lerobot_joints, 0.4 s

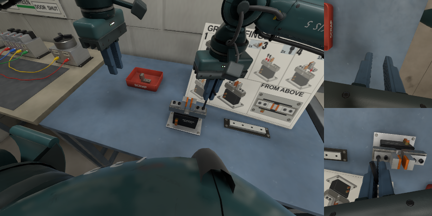R joints 99 20 -83 102 -79 99 -116, 396 -27 1022, -1 0 -100, -32 95 0, 5. L joints 119 58 -93 117 -67 102 -30, 368 237 1081, 0 0 -100, -100 1 0, 20. Torso joints 357. Base. Head 17 50. Camera 102 22 1280, 62 19 -76, 29 -96 0
{"right_j1.pos": 99.4, "right_j2.pos": 20.4, "right_j3.pos": -82.7, "right_j4.pos": 102.2, "right_j5.pos": -78.6, "right_j6.pos": 98.6, "right_j7.pos": -115.6, "right_grip.pos": 4, "left_j1.pos": 118.8, "left_j2.pos": 58.1, "left_j3.pos": -93.1, "left_j4.pos": 116.5, "left_j5.pos": -66.7, "left_j6.pos": 102.1, "left_j7.pos": -29.8, "left_grip.pos": 18, "t1.pos": 356.8, "forward.pos": 0.0, "left.pos": 0.0, "turn_left.pos": 0.0, "pan.pos": 17.0, "tilt.pos": 49.9}

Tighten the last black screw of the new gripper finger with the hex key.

{"right_j1.pos": 101.4, "right_j2.pos": 20.6, "right_j3.pos": -85.4, "right_j4.pos": 102.3, "right_j5.pos": -77.6, "right_j6.pos": 96.0, "right_j7.pos": -61.2, "right_grip.pos": 0, "left_j1.pos": 118.8, "left_j2.pos": 58.0, "left_j3.pos": -93.1, "left_j4.pos": 116.4, "left_j5.pos": -66.7, "left_j6.pos": 102.1, "left_j7.pos": -29.9, "left_grip.pos": 18, "t1.pos": 356.6, "forward.pos": 0.0, "left.pos": 0.0, "turn_left.pos": 0.0, "pan.pos": 17.0, "tilt.pos": 49.8}
